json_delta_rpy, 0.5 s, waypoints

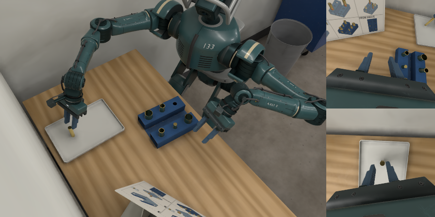R 674 -199 99, 34 0 -94, 1 -100 1, 30. L 427 248 173, 64 -23 -74, -34 -94 0, 46. Base. Camera 959 443 1099, -47 -33 -82, -62 78 4

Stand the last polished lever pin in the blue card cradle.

{"right": {"position": {"x": 6.5, "y": -5.8, "z": -5.3}, "rotation": {"roll": 0.0, "pitch": -0.1, "yaw": -0.4}}, "left": {"position": {"x": 0.0, "y": 0.0, "z": 0.1}, "rotation": {"roll": 0.0, "pitch": 0.1, "yaw": -0.1}}, "base": {"forward": 0.0, "left": -0.3, "turn_left": 0.0}}
